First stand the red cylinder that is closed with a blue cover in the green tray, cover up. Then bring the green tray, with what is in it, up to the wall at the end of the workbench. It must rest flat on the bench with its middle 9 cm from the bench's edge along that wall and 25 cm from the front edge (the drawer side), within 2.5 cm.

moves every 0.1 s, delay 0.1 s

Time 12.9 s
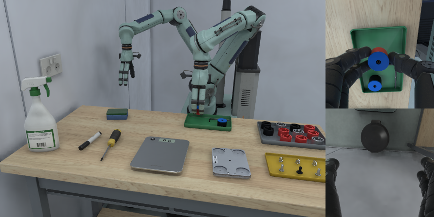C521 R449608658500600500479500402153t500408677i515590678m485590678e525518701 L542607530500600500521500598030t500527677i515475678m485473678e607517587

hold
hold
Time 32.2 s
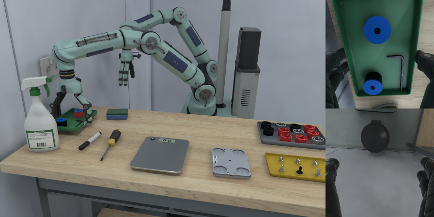C521 R449608658500600500479500402153t500408677i515590678m485590678e525518701 L405615521500600501598500479124t500576676i515430678m485430678e485540560

L500508500
L500507500
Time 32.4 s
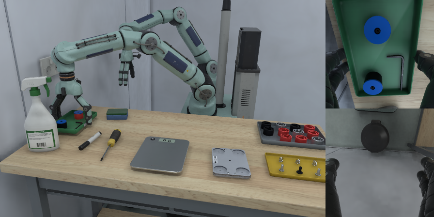C521 R449608658500600500479500402153t500408677i515590678m485590678e525518701 L404617521500600501598500479124t500576676i515430678m485430678e484540559

L500505500
L500503500
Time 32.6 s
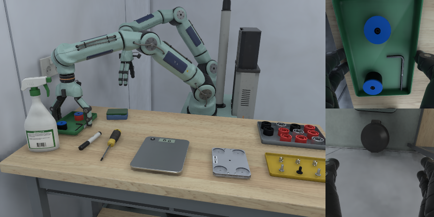C521 R449608658500600500479500402153t500408677i515590678m485590678e525518701 L404619521500600501598500479124t500576676i515430678m485430678e484541559

L501501500
hold
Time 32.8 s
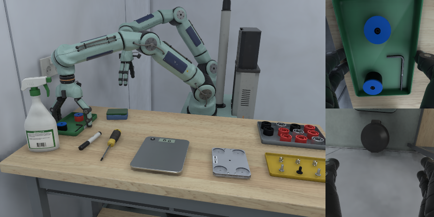C521 R449608658500600500479500402153t500408677i515590678m485590678e525518701 L404620521500600501598500479124t500576676i515430678m485430678e484541559

L500500501
hold
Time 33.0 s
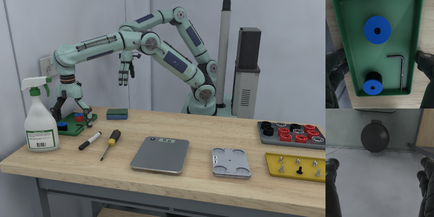C521 R449608658500600500479500402153t500408677i515590678m485590678e525518701 L405620521500600501598500479124t500576676i515430678m485430678e484541559

hold
Lt500482502i500513501m500514501
L501500500t500494501i500505500m500505500
Lt500501500i500499500m500499500
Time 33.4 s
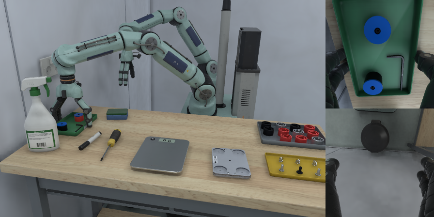C521 R449608658500600500479500402153t500408677i515590678m485590678e525518701 L404620521500600501598501479124t500576676i515429678m485429678e484541559

L500500500
Lt500501500i500499500m500499500
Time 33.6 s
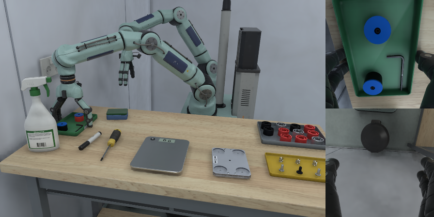C521 R449608658500600500479500402153t500408677i515590678m485590678e525518701 L405620521500600501598500479127t500578676i515428678m485428678e484540559

hold
Lt500502500i500497500m500497500
Lt500505500i500493500m500492500
Lt500508500i500490500m500489500
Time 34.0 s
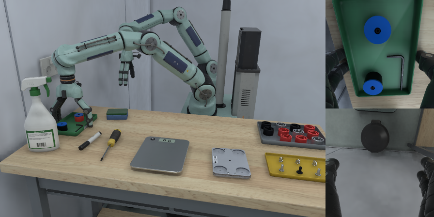C521 R449608658500600500479500402153t500408677i515590678m485590678e525518701 L405620521500600501598500479130t500579676i515427678m485427678e484541559

Li500491500m500490500
Lt500503500m500495500
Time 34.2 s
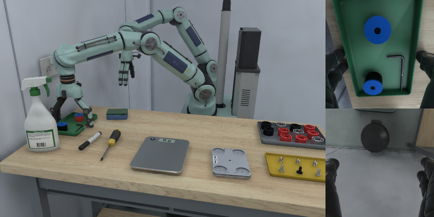C521 R449608658500600500479500402153t500408677i515590678m485590678e525518701 L405620521500600501598500479140t500584676i515421678m485420678e484541559

hold
hold
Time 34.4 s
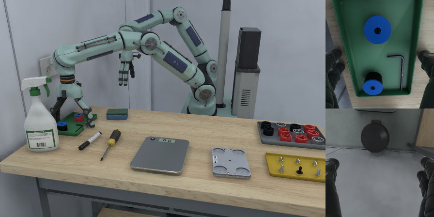C521 R449608658500600500479500402153t500408677i515590678m485590678e525518701 L405620521500600501598500479149t500587676i515416678m485415678e484541559

hold
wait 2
L500498500
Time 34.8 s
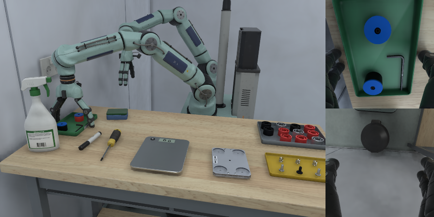C521 R449608658500600500479500402153t500408677i515590678m485590678e525518701 L405620521500600501598500479149t500587676i515416678m485415678e484541559

L500496500
L500492500
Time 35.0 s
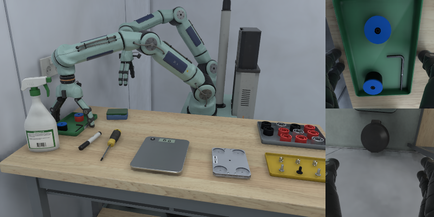C521 R449608658500600500479500402153t500408677i515590678m485590678e525518701 L404619521500600501598500479149t500587676i515416678m485415678e484541559

L501488501
L501484501
